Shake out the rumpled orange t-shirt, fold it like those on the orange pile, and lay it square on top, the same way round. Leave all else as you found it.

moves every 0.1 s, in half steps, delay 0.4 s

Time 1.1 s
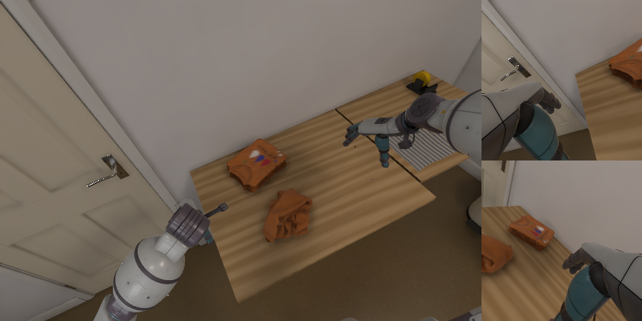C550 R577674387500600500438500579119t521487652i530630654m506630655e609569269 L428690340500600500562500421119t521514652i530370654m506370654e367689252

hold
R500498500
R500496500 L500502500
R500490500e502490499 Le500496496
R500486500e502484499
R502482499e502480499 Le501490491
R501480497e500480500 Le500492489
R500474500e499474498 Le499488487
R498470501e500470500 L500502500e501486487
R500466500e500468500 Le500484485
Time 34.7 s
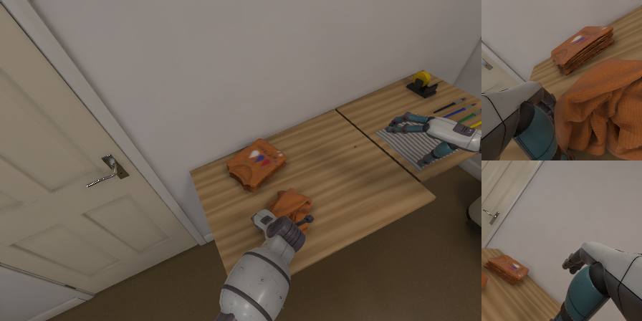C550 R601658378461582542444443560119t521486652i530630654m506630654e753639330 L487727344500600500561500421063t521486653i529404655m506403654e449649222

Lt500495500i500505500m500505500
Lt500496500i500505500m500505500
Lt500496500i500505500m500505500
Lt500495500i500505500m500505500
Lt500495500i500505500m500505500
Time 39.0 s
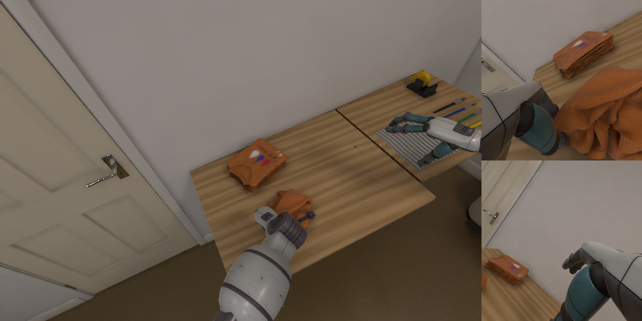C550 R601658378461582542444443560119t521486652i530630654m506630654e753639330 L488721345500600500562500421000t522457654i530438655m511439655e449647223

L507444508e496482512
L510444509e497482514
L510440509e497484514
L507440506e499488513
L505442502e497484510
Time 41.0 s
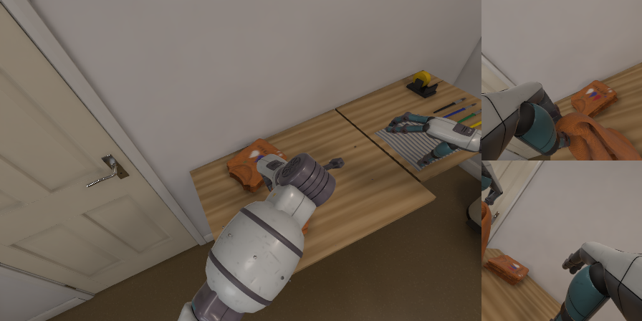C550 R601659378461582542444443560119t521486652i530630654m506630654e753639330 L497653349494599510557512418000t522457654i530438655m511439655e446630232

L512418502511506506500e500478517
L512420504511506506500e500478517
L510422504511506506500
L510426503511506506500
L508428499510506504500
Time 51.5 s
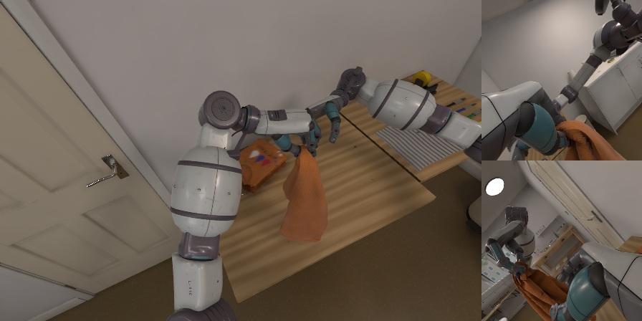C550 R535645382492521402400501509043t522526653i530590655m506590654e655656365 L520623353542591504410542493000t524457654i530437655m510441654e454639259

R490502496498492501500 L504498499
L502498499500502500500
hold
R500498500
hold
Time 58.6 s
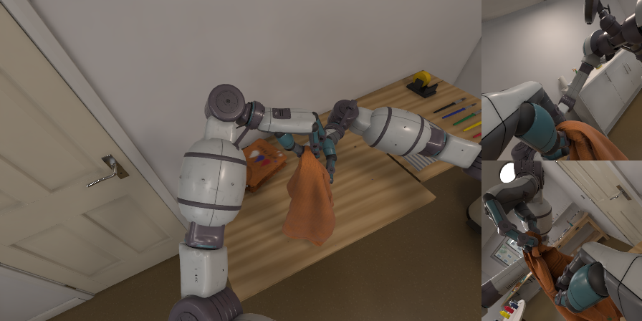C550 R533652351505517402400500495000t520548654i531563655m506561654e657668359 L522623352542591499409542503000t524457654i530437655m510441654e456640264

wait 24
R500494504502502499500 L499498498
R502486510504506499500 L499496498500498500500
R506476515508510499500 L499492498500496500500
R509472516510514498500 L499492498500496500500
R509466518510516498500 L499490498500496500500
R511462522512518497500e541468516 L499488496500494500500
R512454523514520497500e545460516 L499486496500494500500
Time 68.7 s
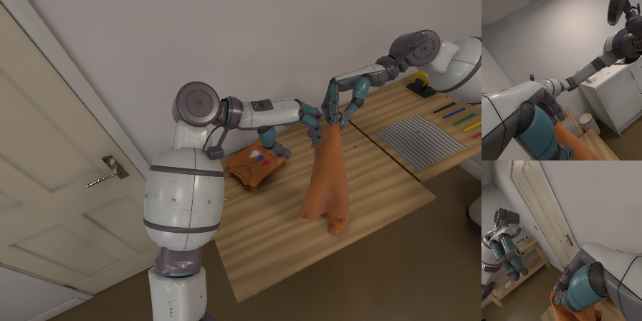C550 R541616371458555428413499550000t520548654i531563655m506561653e688635369 L512608346542591505412542478051t521477653i530407655m506406654e450632251

R510482504503508497500 L497506508491488495500
R510480503505508496500 L497510508489488494500
R511480500504510494500 L494514507489486494500
R511480500504512494500 L492516507488484492500
R513482499504512494500 L490522508486482491500
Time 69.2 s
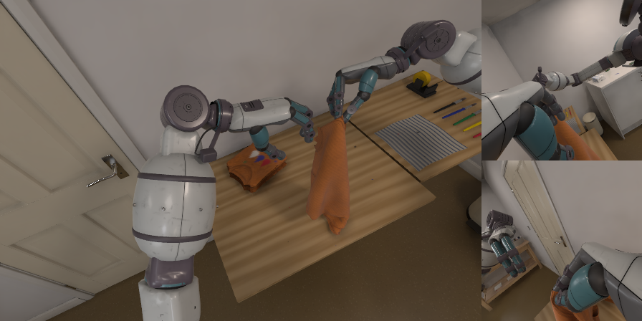C550 R544612371455559432417500555000t520548654i531563655m506560653e692628369 L509606345544590504416543467051t521477653i530407655m506406654e449630246

R513482499505512496500 L490524508485482489500
R513482499504514494500 L490526508482482488500
R513480501504514494500 L490530508481480486500
R513478499506514493500 L488530509481480486500
R513480499506514493500 L490532508481480486500e494498470
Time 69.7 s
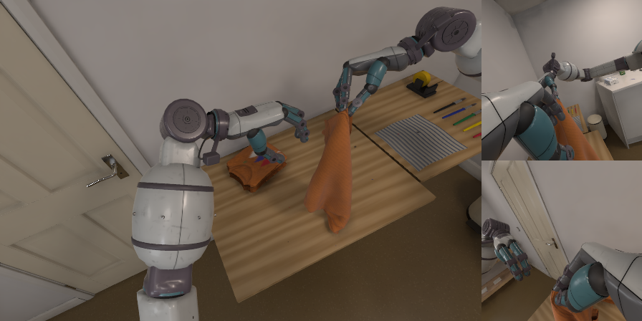C550 R547608372452563439422502563000t520548654i531563655m506560653e696622368 L507610347550587500425544451051t521477653i530407655m506406654e448631242

R512480497506516493500e517462495 L491532510480478487500e495498465
R513480499504516494500e515460494 L491534510480478487500
R510476498506516493500 L491536510479478485500
R509482501506514493500 L491536510479478485500
R509482501506514493500 L491536510481478484500
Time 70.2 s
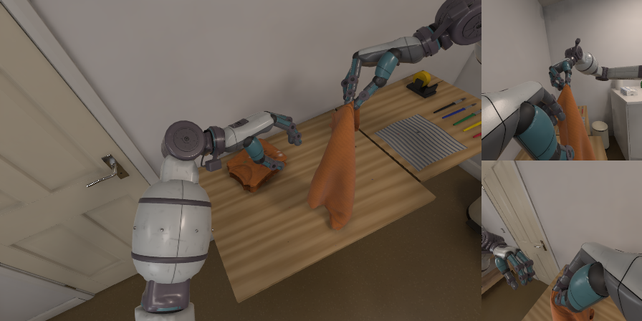C550 R550603373448568449432503573000t520548654i531563655m506560653e701614367 L505618349561579495441542431051t521477653i530407655m506406654e447633235

R510482498504516494500 L490536508481478484500
R510480498504516494500 L492538507479480485500
R510482498506514493500 L494536507479480485500
R508482499506514493500 L492536507481480486500
R508482499504514494500 L490534506481480486500
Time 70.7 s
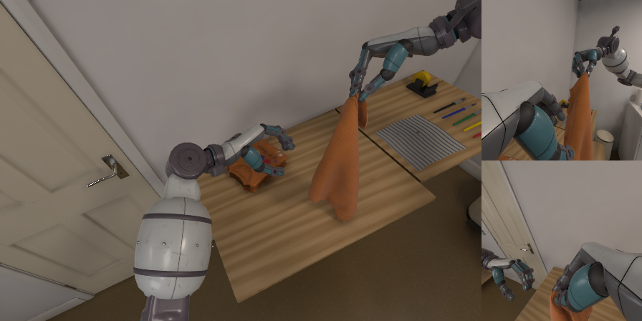C550 R552598373445573459443503582000t520548654i531563655m506560653e704605366 L503627352573568494462534414051t521477653i530407655m506406654e446634228

R507482497504514494500 L490532506481480486500
R506484498505514496500 L491530506482482488500
R506486498505512496500 L493530505485484489500
R508488499502510495500 L496528506485484489500
R506488500502510495500 L496526506487486490500e498490484
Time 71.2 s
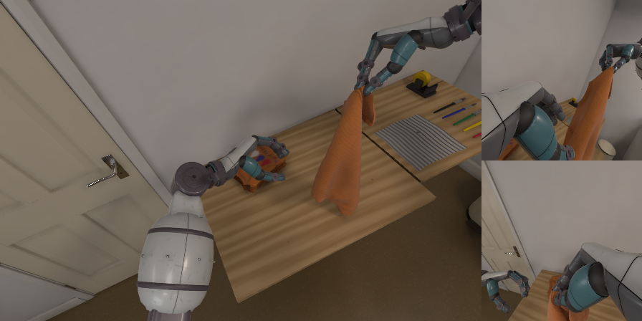C550 R555593373444577470454502589000t520548654i531563655m506560652e704598365 L502635354583556497482520404051t521477653i530407655m506406654e446635221

R504490500503510497500e499476496 L495522504488488492500e499490486
R504490499503508497500 L495518504488488492500
R504492499503506497500 L497516503491490493500
R504496499501506497500 L499516503493492494500
R504494499501504497500 L499510503494494496500
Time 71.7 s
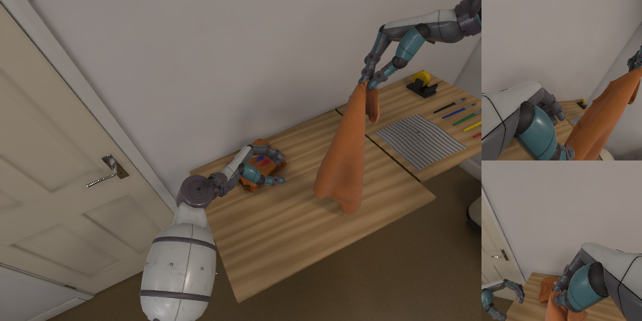C550 R557590373445580478464501593000t520548654i531563655m506560652e704592365 L500643355588547501497508400051t521477653i530407655m506406654e446634216

hold
L500502500
hold
hold
hold
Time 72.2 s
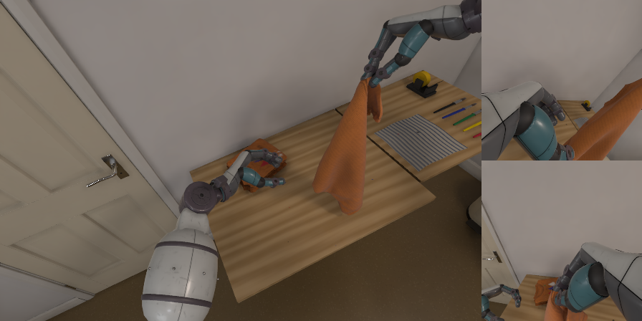C550 R558588373445582482469500595000t520548654i531563655m506560652e703588364 L500646356591542504505500400051t521477653i530407655m506406654e446633214

hold
hold
hold
hold
hold
hold
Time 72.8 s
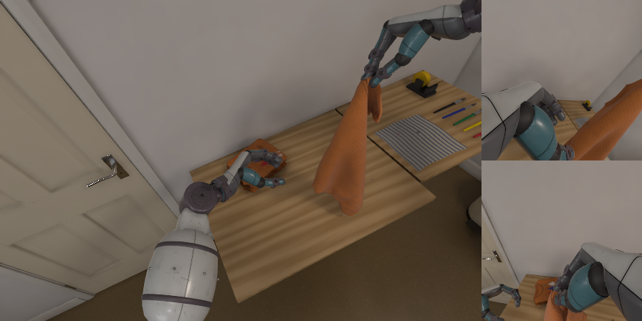C550 R558588373446582482469500595000t520548654i531563655m506560652e703588364 L499646356590542505505500400051t521477653i530407655m506406654e446633214

hold
hold
hold
R500498500500496500500 L501502502
R499498498500492500500 L501504504499502498500
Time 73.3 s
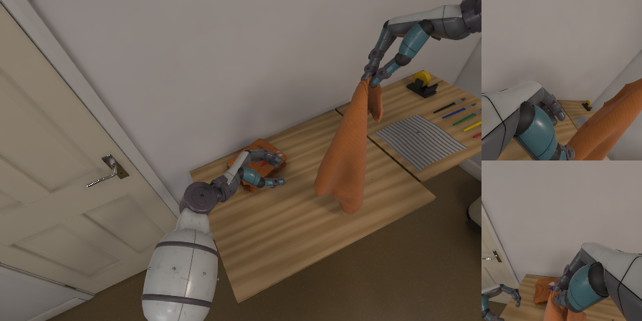C550 R558588373446582482469500595000t520548654i531563655m506560652e703588364 L500646356590542505505500400051t521477653i530407655m506406654e446633214

R499500498501488502500 L502506506
R499500498501484502500 L503506507499504498500
R499498498500482500500 L506508509500506496500
R499498498500478500500 L506508510500506496500
R497500497498476501500 L507508512499506496500
R497500499498474501500 L507508512499506496500
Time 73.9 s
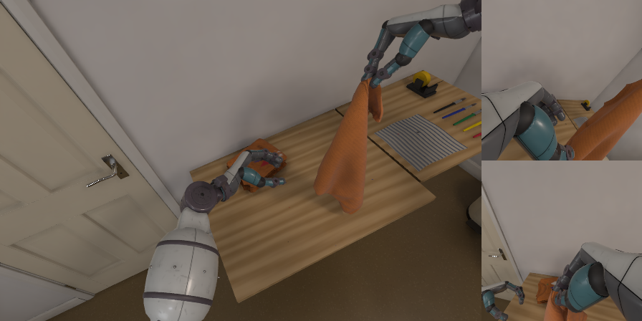C550 R557589372447582479462499593000t520548654i531563655m506560652e704589364 L500647357591542503504500400051t521477653i530407655m506406654e446634215

R497498499500472500500 L508510514500506496500
R497502497500468500500e491516506 L510510513500508496500
R496500495498468501500 L509510516500508494500
R494498496498468501500 L509510516500508494500
R494500496500466500500 L509514516498508494500
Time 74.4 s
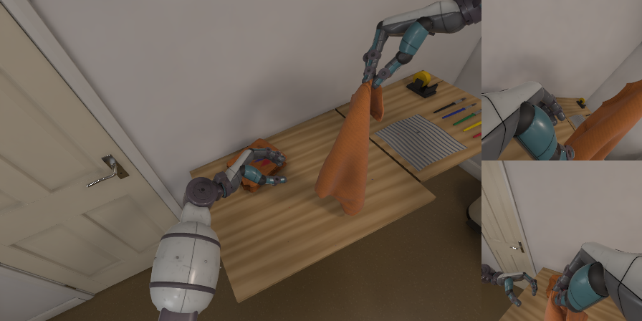C550 R557588371453582468443499582000t520548654i531563655m506560652e703594365 L502649360592538498498499400051t521477653i530407655m506406654e447638221

R494500496500464500500 L509514518498508494500
R494500496498464501500 L509512518500508494500
R493502494498464501500 L510512515500510496500
R493500494500466500500 L508512514500508496500
R493500494500466500500e457508511 L509512516500508494500
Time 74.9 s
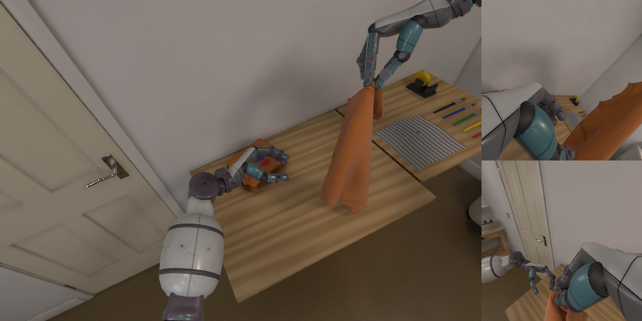C550 R556588369465582456421499562000t520548654i531563655m506560652e699598367 L504652363594533491491499400051t521477653i530407655m506406654e449644228

R493500494500466500500 L508510514500508494500
R493500494500466500500 L510510513499508496500
R493500494498468501500 L510510513499508496500
R493498494497470499500 L508510514500508494500
R496498495499472498500 L509510512500508494500
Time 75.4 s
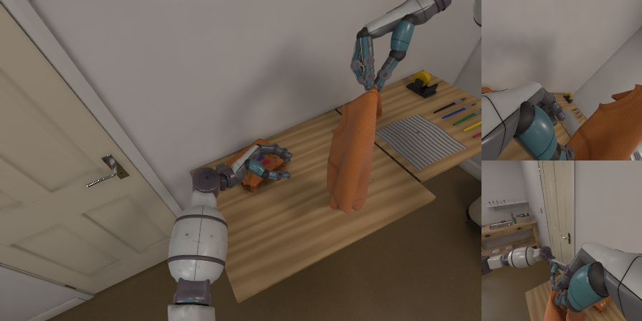C550 R556588367480582446406499534000t519548654i531563655m506561653e689603370 L507655367595528483483499401051t521477653i530407655m506406654e451649237

R495498493500474500500 L509510512499506496500e507506523
R495500493500476500500 L508508510499506498500e506502521
R498500494500478500500 L506508509499506498500
R499500496500480500500 L506504509501504497500
R497502497499484498500 L505506507501504497500
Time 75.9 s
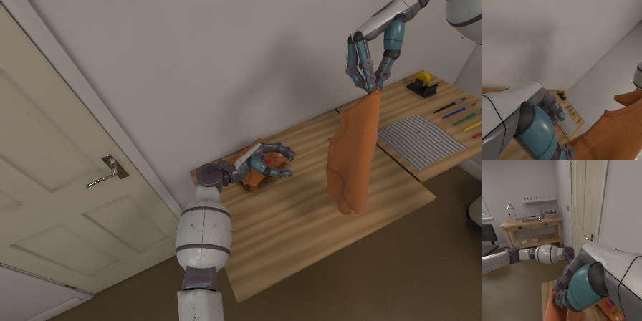C550 R555588366496582443400499507000t519548654i531563655m506561653e677606372 L509657371594523476476500403051t521477653i530407655m506406654e454653245

R497500497499488498500 L505504507
R499496496502492499500 L502502506499502498500
hold
R500498500500498500500
R500500500e500494500
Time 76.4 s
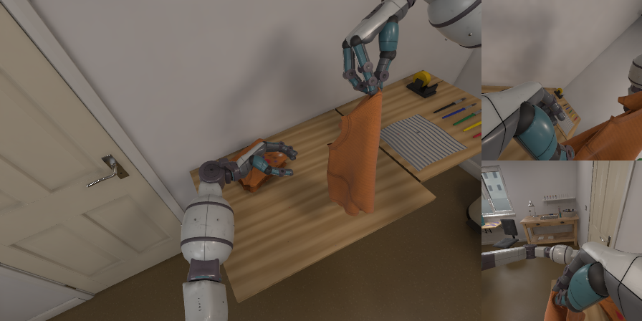C550 R554588365506582443401499489000t519548654i531563655m506561653e668607373 L510659373594522472471500404051t521477653i530407655m506406654e456655250

hold
hold
hold
hold
hold
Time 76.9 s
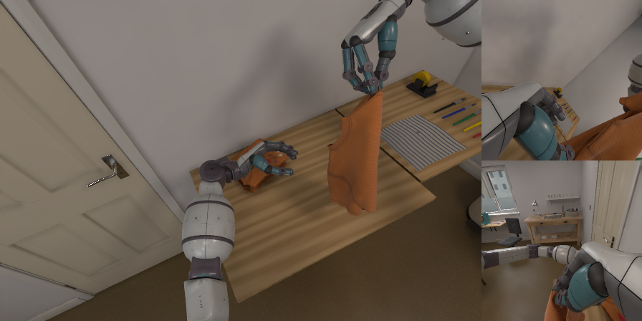C550 R554588364508582443401500486000t519548654i531563655m506561653e666606373 L510659373594521472471500404051t521477653i530407655m506406654e457656251

hold
hold
hold
hold
hold
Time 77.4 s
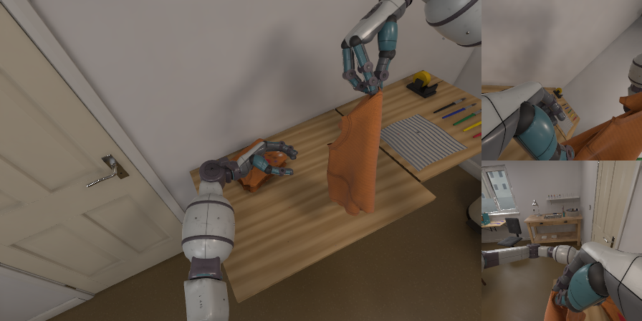C550 R554588364508582443401500486000t519548654i531563655m506561653e666605373 L510659373594521472471500404051t521477653i530407655m506406654e457656251

L511502496
L522506491
L533508487
L543508485
L551510482
L552510479e495502483
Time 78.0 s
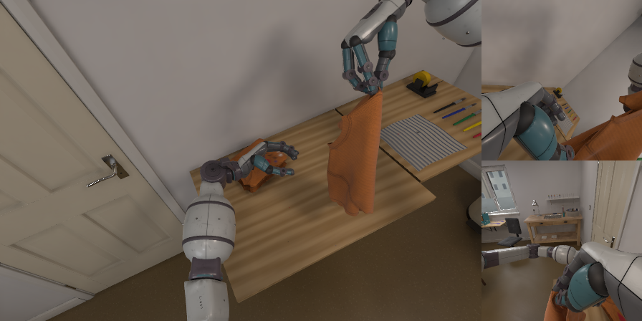C550 R554588364508582443401500486000t519548654i531563655m506561653e666605373 L512659373594521472471500404051t521477653i530407655m506406654e457656251

L552510479
L554512478
L553514477
L551512477
L544512480
